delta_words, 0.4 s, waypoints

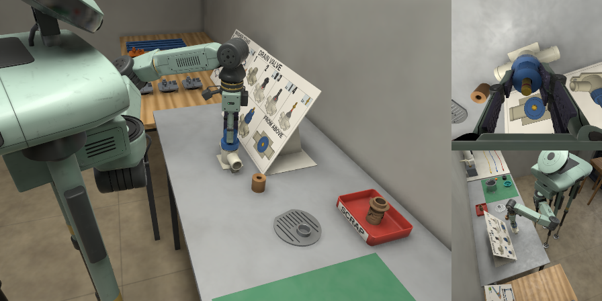R 24 501 829, 0 100 0, 5 0 100, 40. Base. Camera 611, 1 56 83, 100 -2 0

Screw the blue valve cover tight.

R right 1 down 1 tipaway 0 open 40 B500500500
